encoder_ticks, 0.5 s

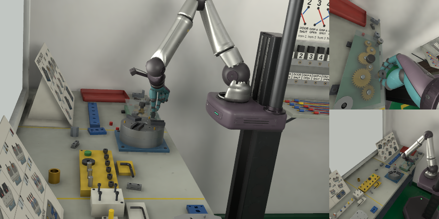R joints 39 36 43 122 121 -72 -19, 361 -122 69, -1 0 -100, -47 -88 1, 20, tips 13 29 124, 24 65 125, 6 64 125, -10 43 56, -22 42 50. Torso joints 705. Base. Camera 806 1627 631, -26 -92 -30, -97 23 11
2490,2461,2536,3431,3423,1226,1836,20,13,29,124,24,65,125,6,64,125,-10,43,56,-22,42,50,705,0,0,2048

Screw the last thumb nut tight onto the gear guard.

2490,2461,2536,3428,3427,1224,1837,35,15,22,124,23,72,126,6,71,126,-10,43,60,-21,40,55,705,0,0,2048
